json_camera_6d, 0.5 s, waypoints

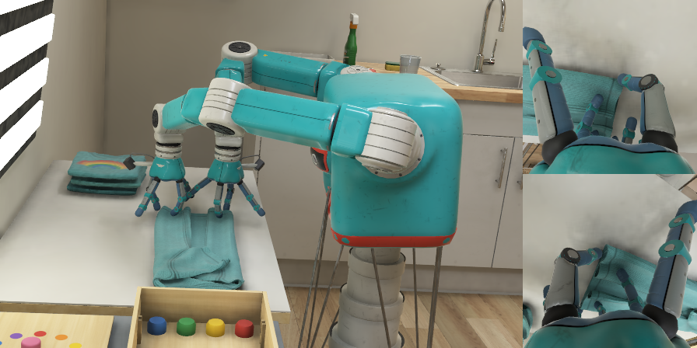R -90 85 1781, -9 95 29, -28 25 -93, 34, tips 0 -24 123, 94 0 110, 0 24 123, -96 0 108. L -223 80 1761, -8 96 27, -84 -21 50, 34, tips 0 24 124, 94 0 111, 0 -23 124, -96 0 109. Base. Camera 1343, 8 -96 -28
{"right": {"position": [-0.090, 0.085, 1.781], "rotation": [0.957, 0.163, -0.240, -0.276, 0.253, -0.927], "gripper": 0.034, "thumb": [0.000, -0.024, 0.123], "index": [0.094, 0.000, 0.110], "middle": [0.000, 0.024, 0.123], "ring": [-0.096, 0.000, 0.108]}, "left": {"position": [-0.223, 0.080, 1.761], "rotation": [-0.542, 0.181, -0.821, -0.836, -0.213, 0.505], "gripper": 0.034, "thumb": [0.000, 0.024, 0.124], "index": [0.094, 0.000, 0.111], "middle": [0.000, -0.023, 0.124], "ring": [-0.096, 0.000, 0.109]}, "base": [0.000, 0.000, 0.000]}

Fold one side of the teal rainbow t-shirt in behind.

{"right": {"position": [-0.092, 0.095, 1.786], "rotation": [0.957, 0.164, -0.240, -0.275, 0.253, -0.928], "gripper": 0.034, "thumb": [0.000, -0.023, 0.123], "index": [0.096, 0.000, 0.108], "middle": [0.000, 0.023, 0.123], "ring": [-0.097, 0.000, 0.109]}, "left": {"position": [-0.223, 0.090, 1.766], "rotation": [-0.541, 0.181, -0.821, -0.837, -0.214, 0.504], "gripper": 0.034, "thumb": [0.000, 0.024, 0.123], "index": [0.096, 0.000, 0.108], "middle": [0.000, -0.023, 0.124], "ring": [-0.096, 0.000, 0.108]}, "base": [0.000, 0.000, 0.000]}
